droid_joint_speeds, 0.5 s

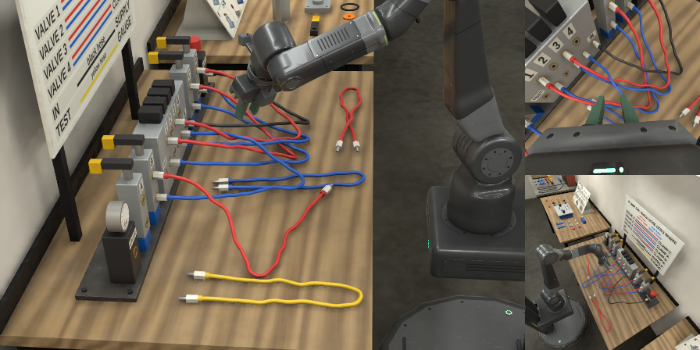R joints -17 22 88 -31 59 78, 583 0 166, 35 -36 -87, -72 -69 -1, 29. Torso joints 324. Base. Camera 302 1563 1025, 13 -83 -54, -99 -13 -5

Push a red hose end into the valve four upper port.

[-0.41, -0.04, 0.12, 0.17, 0.77, 1.52, 0.77, 0.000, 0.000, 0.000, 0.000]
